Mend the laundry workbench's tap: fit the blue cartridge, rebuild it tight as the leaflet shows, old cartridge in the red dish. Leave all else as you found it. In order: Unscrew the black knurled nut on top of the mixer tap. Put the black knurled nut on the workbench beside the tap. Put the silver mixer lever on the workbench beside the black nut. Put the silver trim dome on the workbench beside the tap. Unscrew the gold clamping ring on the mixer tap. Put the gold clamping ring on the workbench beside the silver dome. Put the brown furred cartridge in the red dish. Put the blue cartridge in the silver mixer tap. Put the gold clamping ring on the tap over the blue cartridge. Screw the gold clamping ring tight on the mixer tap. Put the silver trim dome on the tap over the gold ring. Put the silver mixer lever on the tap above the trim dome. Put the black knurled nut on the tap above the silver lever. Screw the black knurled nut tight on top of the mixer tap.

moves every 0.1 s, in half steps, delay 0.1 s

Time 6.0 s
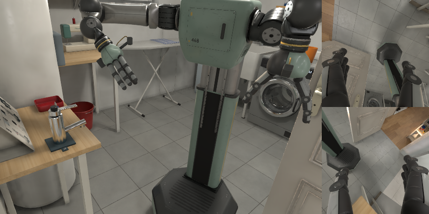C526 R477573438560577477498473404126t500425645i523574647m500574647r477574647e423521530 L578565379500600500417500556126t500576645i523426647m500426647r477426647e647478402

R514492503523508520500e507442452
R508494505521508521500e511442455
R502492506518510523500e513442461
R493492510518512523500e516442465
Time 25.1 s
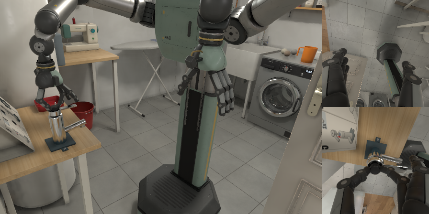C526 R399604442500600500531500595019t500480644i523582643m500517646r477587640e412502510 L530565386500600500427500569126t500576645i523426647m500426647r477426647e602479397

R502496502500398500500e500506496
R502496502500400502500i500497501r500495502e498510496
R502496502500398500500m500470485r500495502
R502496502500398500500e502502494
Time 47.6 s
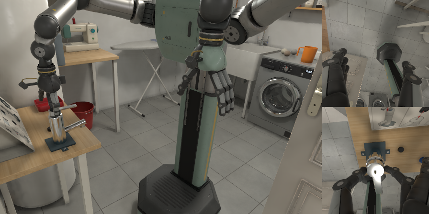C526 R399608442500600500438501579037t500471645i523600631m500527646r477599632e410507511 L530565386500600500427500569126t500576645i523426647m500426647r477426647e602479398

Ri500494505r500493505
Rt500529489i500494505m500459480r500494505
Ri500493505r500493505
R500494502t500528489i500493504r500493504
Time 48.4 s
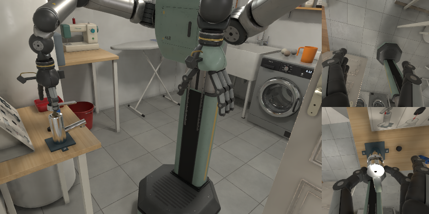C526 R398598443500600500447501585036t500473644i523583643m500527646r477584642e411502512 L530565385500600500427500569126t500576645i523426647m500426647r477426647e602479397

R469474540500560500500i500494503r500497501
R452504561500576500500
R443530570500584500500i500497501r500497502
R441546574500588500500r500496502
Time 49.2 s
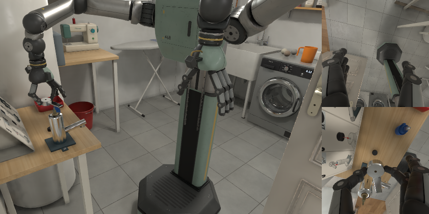C526 R377612468500600499560500580036t500473644i523577645m500527646r477579645e402515533 L530565386500600500427500569126t500576645i523426647m500426647r477426647e602479397

R456574557500592500500e492548524
R460580553500590502500e495548516
R467580544500586502500
R476576532500580500500
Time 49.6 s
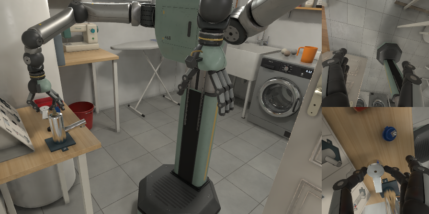C526 R367630480500600500597500524036t500473644i523577645m500527646r477578645e401527538 L530564386500600500427500569126t500576645i523426647m500426647r477426647e602479397

R487566521500564500500
R497550508500544502500
R502530500498522502500
R502514500
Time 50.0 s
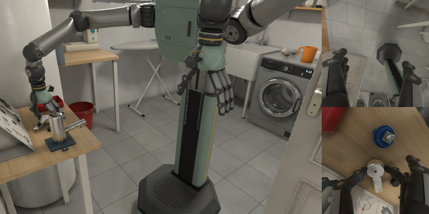C526 R365642482500600500599500488036t500473644i523577645m500527646r477578645e402535537 L530565386500600500427500569126t500576645i523426647m500426647r477426647e602479397

R502504502
hold
hold
hold
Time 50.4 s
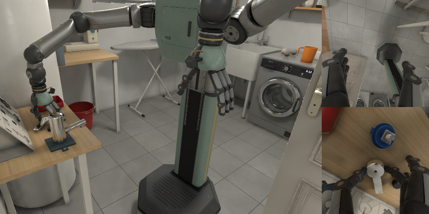C526 R365643482499600500599501488036t500473644i523577645m500527646r477578645e402535537 L530565386500600500427500569126t500576645i523426647m500426647r477426647e602479397

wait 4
R504498500t500514496m500478493
R504498500500498500500t500499500m500499500
Rm500501500
hold
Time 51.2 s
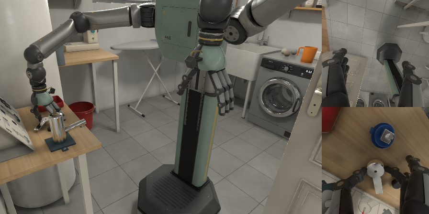C526 R366643482500600500599500489039t500471644i523577645m500528646r477578645e402535537 L530565386500600500427500569126t500576645i523426647m500426647r477426647e602479397

Rt500500499
Rt500499500m500500499
R502494502t500495500i500502499m500504500r500502499
R502488502t500490500i500512494m500509500r500512493
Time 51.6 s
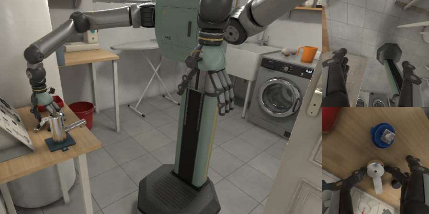C526 R366642482500600500599500489042t500470644i523577645m500529646r477578645e402535537 L530565386500600500427500569126t500576645i523426647m500426647r477426647e602479397

R502470500500498500500t500488501i500517491m500512501r500516491
R504450496t500489501i500516490r500516490
R519428479500492500500i500512491m500506500r500513491
R537416460500486500500i500509493r500509493
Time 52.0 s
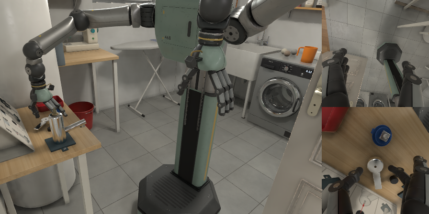C526 R367632480500600499600500492066t500457645i523595635m500541647r477596634e401530539 L530565386500600500427500569126t500576645i523426647m500426647r477426647e602479397

R550414443500484500500i500507495e500448470
R559426436502482500500e505442454
R563436428502480500500i500501499e512442441
R565442424500478498500r500501499e516452437
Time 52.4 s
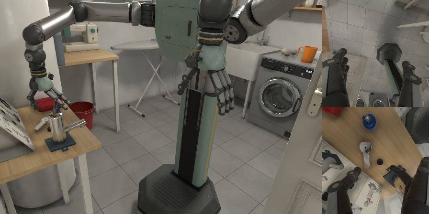C526 R377617468499600500600501504069t500456645i523601631m500543646r477601630e402518531 L530565386500600500427500569126t500576645i523426647m500426647r477426647e602479397

R565446424500478498500i500502498e518466437
R565454426500480500500e525464432
R557466436500480500500e526468436
R550476445500480500500e524482445
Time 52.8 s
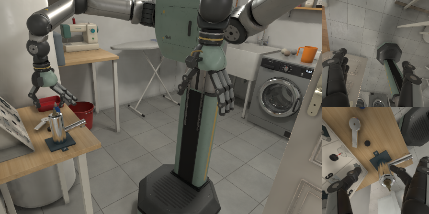C526 R391607451499600500598501520069t500456645i523601631m500543646r477602629e407509518 L530565386500600500427500569126t500576645i523426647m500426647r477426647e602479397

R537490460500484500500
R526504474500488500500
R513526487
R504544498498498500500
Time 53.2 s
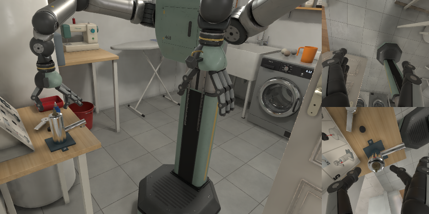C526 R398606442499600500595501531069t500456645i523601631m500543646r477602629e410510511 L530565385500600500427500569126t500576645i523426647m500426647r477426647e602479397

R500546504
R500536504
R502518502
R502506502
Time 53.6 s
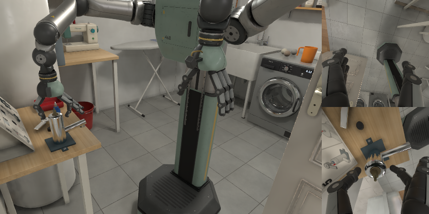C526 R398615442499600500595501531069t500456645i523601631m500543646r477602629e409515510 L530565386500600500427500569126t500576645i523426647m500426647r477426647e602479397

hold
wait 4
R500498504
hold
hold
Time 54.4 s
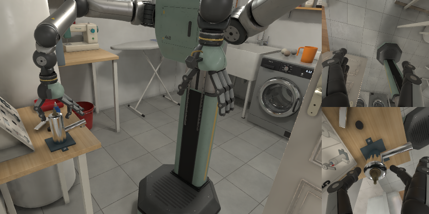C526 R398615442499600499595501531069t500456645i523601631m500543646r477602629e409515510 L530565386500600500427500569126t500576645i523426647m500426647r477426647e602479397

hold
R502498504500498500500t500503500i500502498m500496500
Rt500507500m500493500
R502498504500498500500t500510500m500490500
Rt500511499m500489500
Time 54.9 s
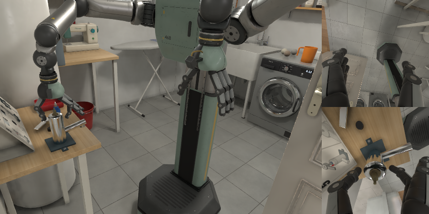C526 R399615442499600499595501532061t500459645i523600631m500538646r477602629e409515511 L530565386500600500427500569126t500576645i523426647m500426647r477426647e602479397

Rt500503500m500495500
Rt500512498i500500499m500482496r500496503
Rt500523494i500498502m500467489r500494505
Rt500530489i500495504m500458481r500494505
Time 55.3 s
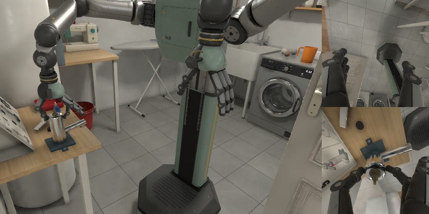C526 R399615442499600500594501533048t500465645i523598633m500531646r477600631e409515511 L530565386500600500427500569126t500576645i523426647m500426647r477426647e602479397

Rt500529490i500495504m500460482r500494505
Rt500530490i500494504m500459482r500494505
Rt500525492i500495504m500464486r500493505
R500494504i500495503r500493504
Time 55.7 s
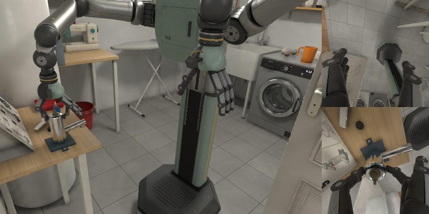C526 R398615442499600500594501533046t500467645i523591638m500530646r477592638e409515511 L530565386500600500427500569126t500576645i523426647m500426647r477426647e602479397

R500470502i500495503r500494504
R502440502r500493504
R502422502i500496502r500493504
R502416506i500496502r500496502e510444503
